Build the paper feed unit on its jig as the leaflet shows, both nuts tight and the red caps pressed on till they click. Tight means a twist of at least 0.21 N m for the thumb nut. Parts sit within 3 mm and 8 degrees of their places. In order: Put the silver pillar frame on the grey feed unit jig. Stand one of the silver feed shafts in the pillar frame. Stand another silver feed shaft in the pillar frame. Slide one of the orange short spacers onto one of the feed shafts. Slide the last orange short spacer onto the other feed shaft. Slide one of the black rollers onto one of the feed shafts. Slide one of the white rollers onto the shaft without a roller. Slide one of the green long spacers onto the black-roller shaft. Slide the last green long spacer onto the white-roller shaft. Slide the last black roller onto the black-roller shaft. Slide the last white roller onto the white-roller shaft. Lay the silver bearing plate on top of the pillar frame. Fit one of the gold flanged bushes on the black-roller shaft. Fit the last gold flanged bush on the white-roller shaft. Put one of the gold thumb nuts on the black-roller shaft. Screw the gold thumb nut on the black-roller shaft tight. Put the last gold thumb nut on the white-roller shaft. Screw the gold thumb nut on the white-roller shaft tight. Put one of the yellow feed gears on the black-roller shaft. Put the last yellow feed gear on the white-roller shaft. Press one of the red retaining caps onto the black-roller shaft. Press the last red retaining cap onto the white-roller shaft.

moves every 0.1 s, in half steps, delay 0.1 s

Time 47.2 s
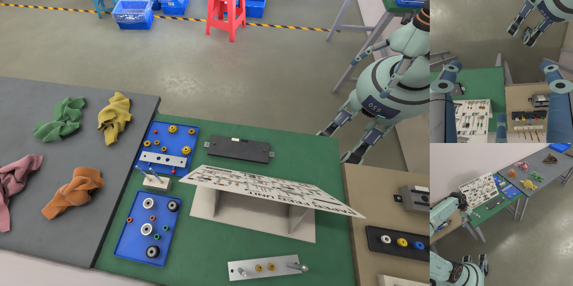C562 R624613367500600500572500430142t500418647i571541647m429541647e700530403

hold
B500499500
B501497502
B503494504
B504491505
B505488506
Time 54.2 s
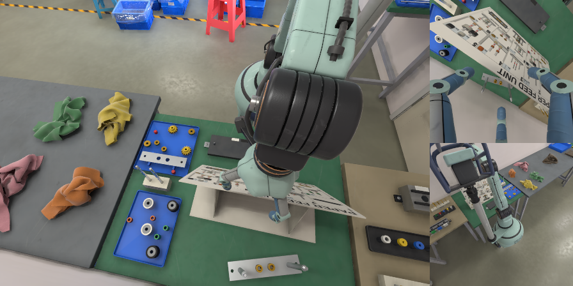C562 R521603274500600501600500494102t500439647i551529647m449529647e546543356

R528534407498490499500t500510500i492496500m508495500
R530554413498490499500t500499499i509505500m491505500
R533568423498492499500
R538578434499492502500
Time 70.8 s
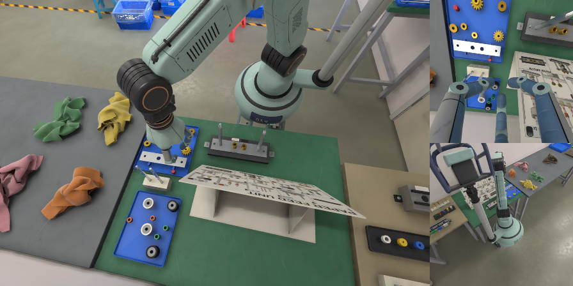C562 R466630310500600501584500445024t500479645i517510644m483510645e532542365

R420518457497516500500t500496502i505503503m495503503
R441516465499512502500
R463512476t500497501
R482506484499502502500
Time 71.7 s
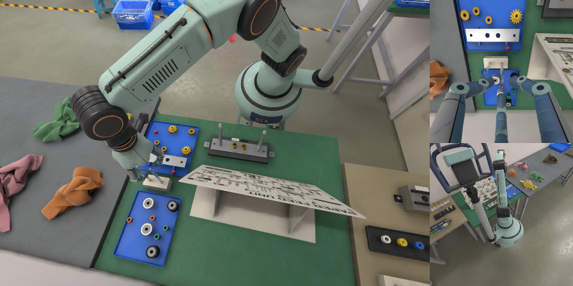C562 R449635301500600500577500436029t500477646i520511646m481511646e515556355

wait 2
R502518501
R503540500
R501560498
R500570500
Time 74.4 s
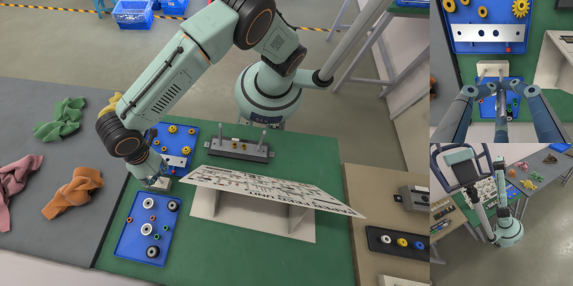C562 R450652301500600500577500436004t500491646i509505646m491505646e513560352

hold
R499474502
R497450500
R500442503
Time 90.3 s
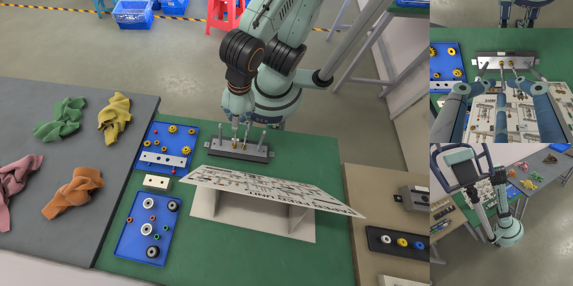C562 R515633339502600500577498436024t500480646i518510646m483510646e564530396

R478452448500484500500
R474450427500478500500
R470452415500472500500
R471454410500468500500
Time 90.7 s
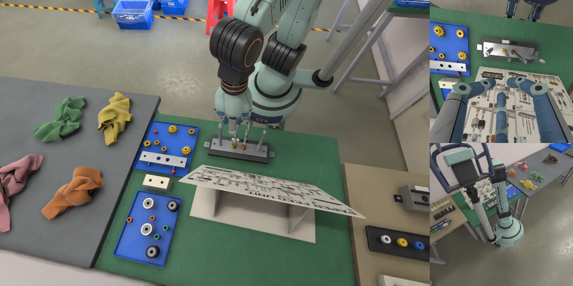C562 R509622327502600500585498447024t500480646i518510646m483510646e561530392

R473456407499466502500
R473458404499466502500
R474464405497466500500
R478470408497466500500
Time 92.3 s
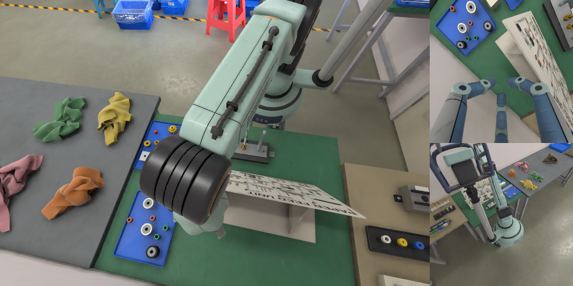C562 R493616265500600500598500519024t500480646i518510646m483510646e532558342

hold
B500497500
B500493500
B500487500
B500482500
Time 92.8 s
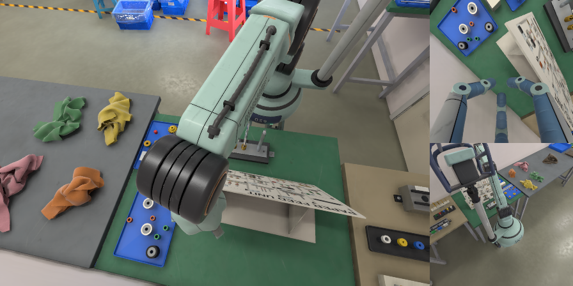C562 R491616265499600500598500519024t500480646i518510646m483510646e531558342

B500477499
B501473499
B501469500
B501466500
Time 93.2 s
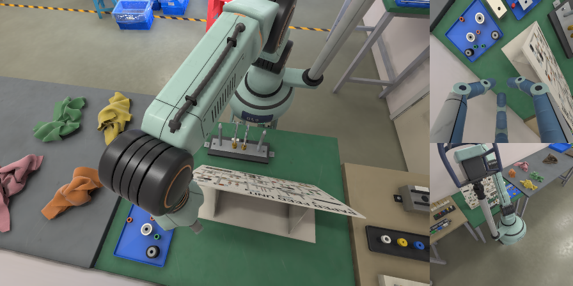C562 R481616267500600500598500519024t500480646i518510646m483510646e522558344

B501465499
B501465499
B501464500
B501464500
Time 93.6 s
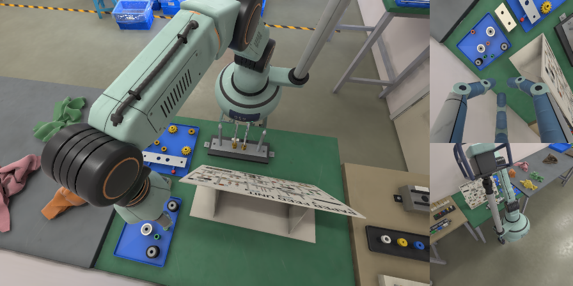C562 R465616269500600500598500519024t500480646i518510646m483510646e506558346

B501465499
B501467499
B501471500
B501474500
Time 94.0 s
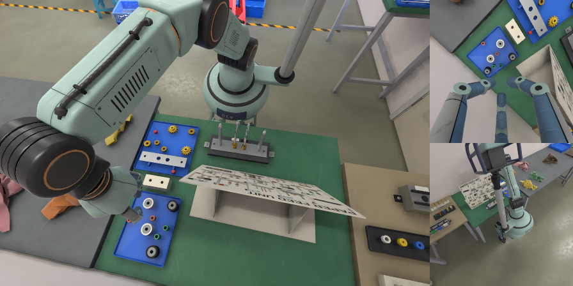C562 R450616271500600500598500519024t500480646i518510646m483510646e491558348

B501478500
B500483500
B500489500
B500494499
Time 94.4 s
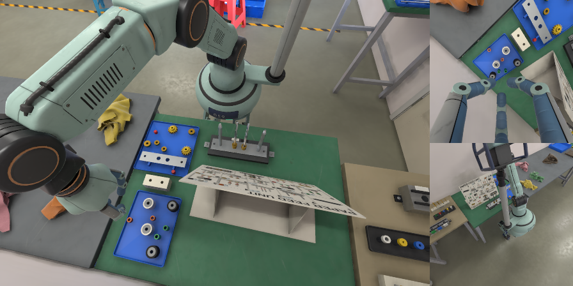C562 R441616273500600500598500519024t500480646i518510646m483510646e482558350

hold
hold
hold
hold
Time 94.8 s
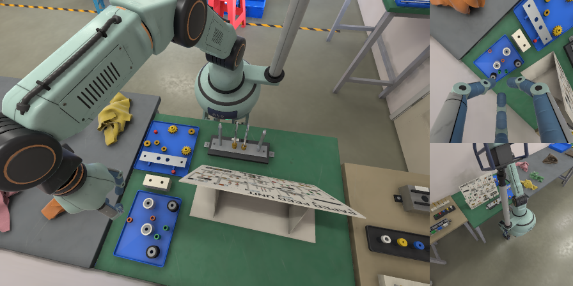C562 R440616273500600500598500519024t500480646i518510646m483510646e480558350

hold
R500520500
R501544498
R504570498
R507588497
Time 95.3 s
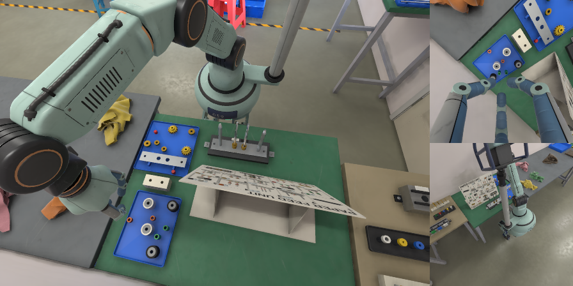C562 R440620273500600500598500519024t500480646i518510646m483510646e480558350

R506598495
R506602492
R505600493
R505596496
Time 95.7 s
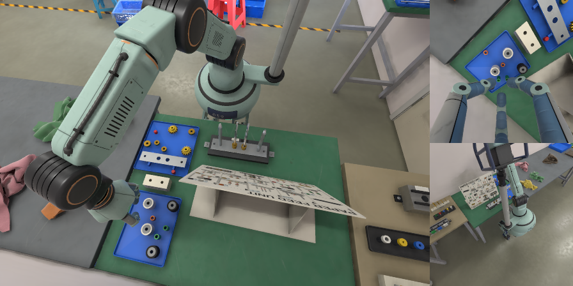C562 R442641272500600500598500519024t500480646i518510646m483510646e480560347

R506584499
R504572498
R503552500
R502528501
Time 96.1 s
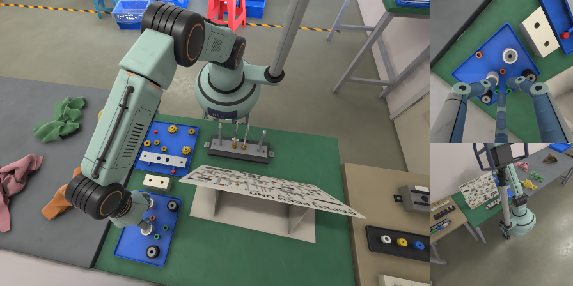C562 R443660271500600500598500519024t500480646i518510646m483510646e479565343

R503514502
R502510501
hold
R500500500
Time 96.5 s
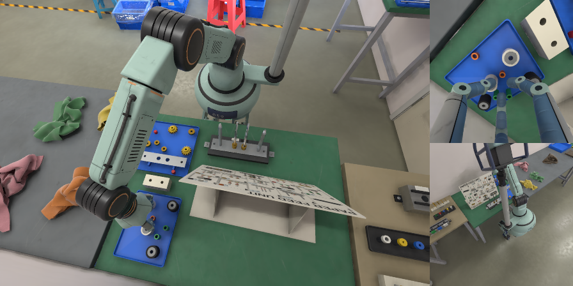C562 R443665271500600500598500519024t500480646i518510646m483510646e478567342

hold
hold
hold
R502520501
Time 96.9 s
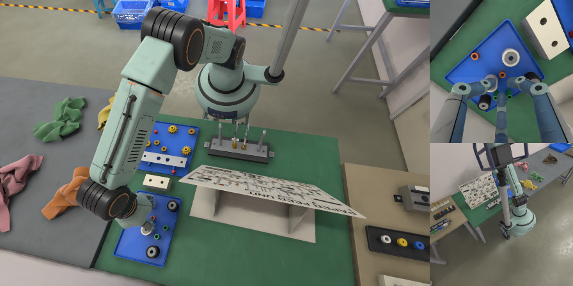C562 R443665271500600500598500519024t500480646i518510646m483510646e478567343

R505538503
R503550502
R502552501
R500544500
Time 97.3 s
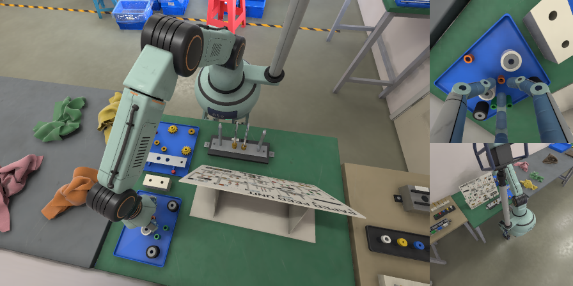C562 R444673272500600500598500519024t500480646i518510646m483510646e478569341

R502534501
R502518501
hold
hold
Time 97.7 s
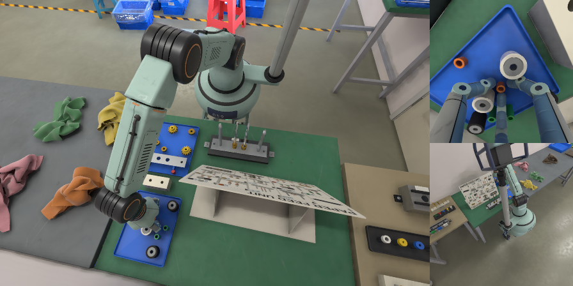C562 R444679272500600500598500519024t500480646i518510646m483510646e477572339

Rt500504500i496498500m504498500
hold
R500502500t500504500
Rt500504500i496498500m504497500
Rt500504500i496498500m504498500
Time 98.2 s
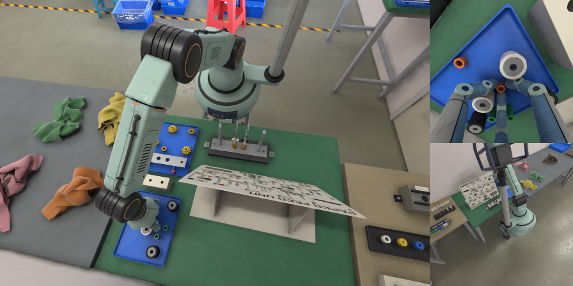C562 R444679272500600500598500519016t500484646i514508646m486509646e477572339

Rt500504500m504498500
Rt500501499i498499499m502499499
Rt500504497i494497496m506496496
Rt500507496i490494494m510494494
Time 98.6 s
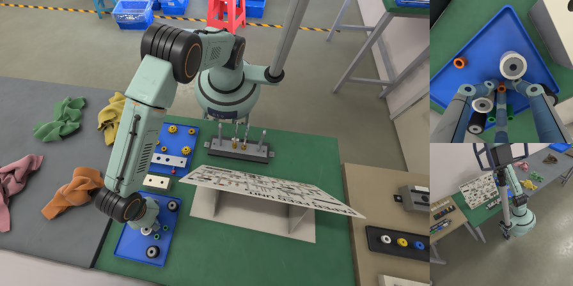C562 R444679272500600500598500519013t500486647i513507647m488507647e477572339

Rt500508496i489494494m510494494
Ri490495495
hold
hold
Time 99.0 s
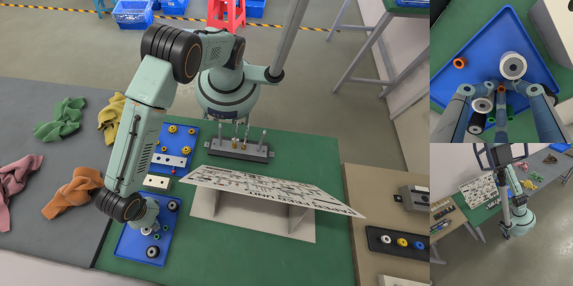C562 R444679272500600500598500519011t500487646i512507646m488506646e477572339

R501478498
R503458500
R506452509
R511456523500504500500
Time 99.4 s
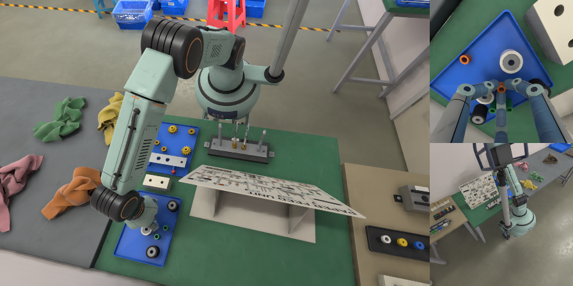C562 R444673272500600500598500519011t500487646i512507646m488506646e478570340

R523450544500510500500
R535444567501516498500
R541444581501520498500
R541444586501522498500
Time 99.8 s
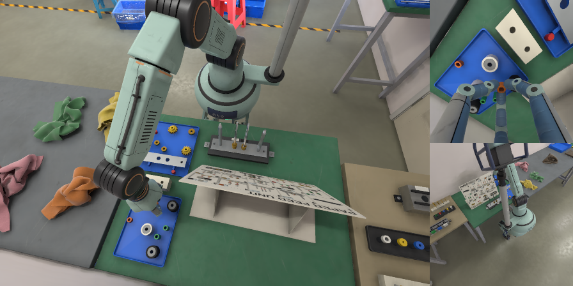C562 R450662283500600500600500510011t500487646i512507646m488506646e482558349

R544442586502526501500
R545440584503528500500
R552440579501528498500
R560442575501530498500
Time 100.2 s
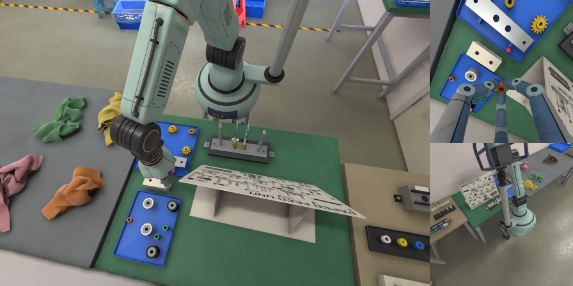C562 R460649301499600499600501490011t500487646i512507646m488506646e491543366

R571448568503530500500
R581452563503530500500i491494495m510496495
R589456554501530498500
R594460548501528498500
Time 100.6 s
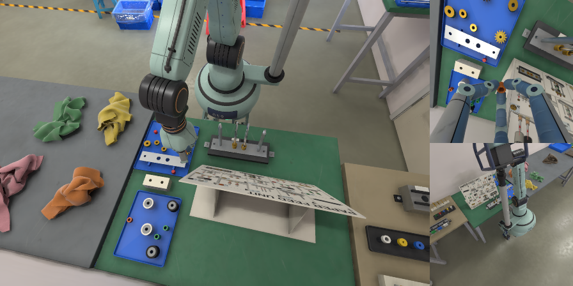C562 R476638316499600499595501468011t500487646i512506646m488507646e501533385

R594464548502528497500
R591468545502528497500
R592472544501526498500
R591476541501524498500
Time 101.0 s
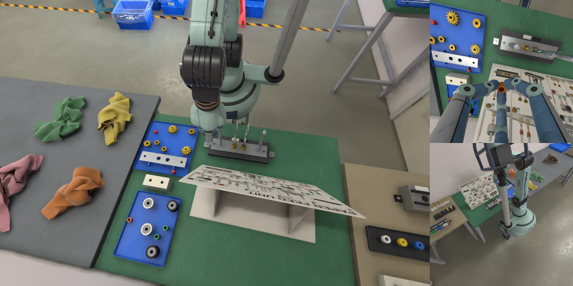C562 R496631326499600499586501449011t500487646i512506646m488507646e505530402

R590480540502520497500
R584486538502516497500
R562492527501512498500i490496495m510495495
R539498518
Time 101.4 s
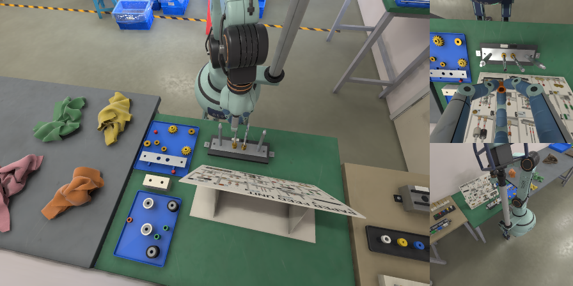C562 R514627334499600500578501438011t500487646i512506646m488507646e501530412

R521500508
R510502503501502498500
hold
hold
